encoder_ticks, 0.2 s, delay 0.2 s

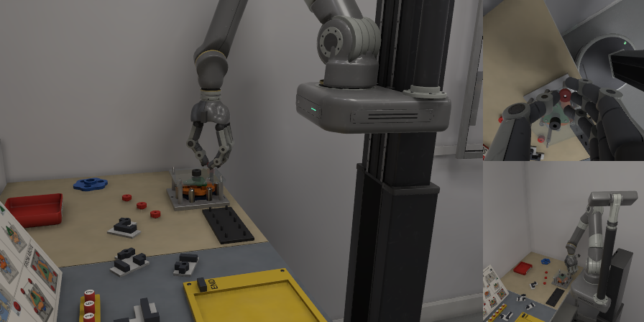R joints 62 36 30 134 -59 25 -149, 371 -210 97, 0 0 -100, -91 40 0, 18, tips 0 -18 175, 30 11 176, 0 23 179, -30 12 176. Torso joints 873. Base. Camera 500 1081 467, -16 -95 -28, -99 16 2
2751,2461,2386,3569,1377,2333,352,18,0,-18,175,30,11,176,0,23,179,-30,12,176,873,0,0,2048

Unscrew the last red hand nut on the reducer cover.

2727,2454,2358,3568,1421,2318,476,25,0,-22,175,30,15,176,0,27,179,-30,16,176,873,0,0,2048
